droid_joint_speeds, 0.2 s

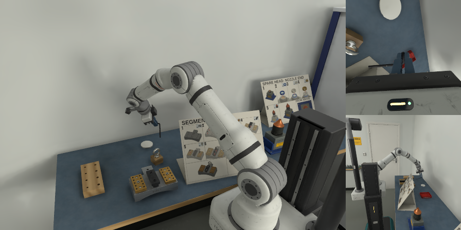R joints 75 48 77 -38 58 -25, 113 -665 167, -49 -17 -85, -38 -84 39, 5. Torso joints 588. Base. Camera 543 343 806, -41 -78 -47, -88 47 0

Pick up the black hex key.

[-0.27, -0.12, 0.19, -0.38, 0.10, 0.58, 1.00, 0.000, 0.000, 0.000, 0.00]
